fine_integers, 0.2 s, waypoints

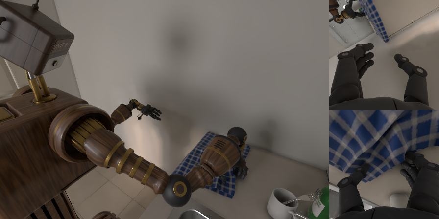R 473 -670 929, -3 -8 -100, 87 -49 1, 76, tips 0 -45 145, 23 57 146, 0 49 147, -23 48 147. L 664 -76 982, 13 -95 -27, 48 30 -82, 49, tips 0 34 145, 23 -33 147, 0 -32 147, -23 -33 147. Camera -137 -731 1569, 72 53 -45, 59 -81 -2
47344,-67005,92890,26672,15567,-1019,7612,0,-4528,14502,2303,5690,14641,0,4854,14691,-2303,4797,14667,66448,-7602,98219,4548,21866,-15904,4896,0,3418,14486,2303,-3251,14670,0,-3248,14671,-2303,-3254,14672

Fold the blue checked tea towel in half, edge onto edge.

47320,-67001,92570,26691,15595,-1074,7892,0,-4900,14476,2303,5397,14648,0,4764,14694,-2303,4709,14671,66495,-7653,98195,4549,21872,-15902,4926,0,3420,14492,2303,-3264,14670,0,-3274,14672,-2303,-3269,14672
